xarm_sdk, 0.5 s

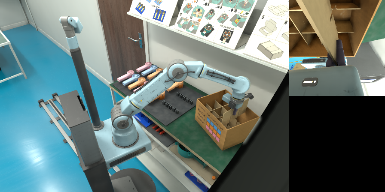R 620 -279 206, 0 1 -100, 11 -99 -1, 2. Base. Camera -178 -881 1085, 32 71 -63, 89 -46 -7
arm.set_servo_cartesian([620.1, -279.0, 205.7, -179.7, 0.0, 6.6])
arm.set_gripper_position(26)
base.move(0.0, 0.0, 0.0)

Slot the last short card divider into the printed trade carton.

arm.set_servo_cartesian([620.4, -277.2, 137.7, -179.7, 0.1, -2.3])
arm.set_gripper_position(0)
